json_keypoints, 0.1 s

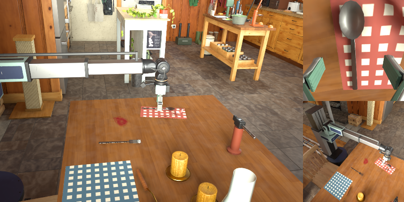R 987 -48 779, 0 0 -100, -21 -98 0, 96. Base. Camera 644 -1291 1418, 21 88 -43, 98 -21 5
{"arm": {"points": [987.7, -47.4, 899.5, 999.4, 9.1, 779.4, 975.3, -104.3, 779.6]}, "base": [0.0, 0.0, 0.000]}

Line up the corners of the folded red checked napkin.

{"arm": {"points": [991.4, -51.6, 923.1, 1002.3, 4.9, 802.9, 980.7, -109.1, 803.3]}, "base": [-0.1, 0.0, 0.000]}
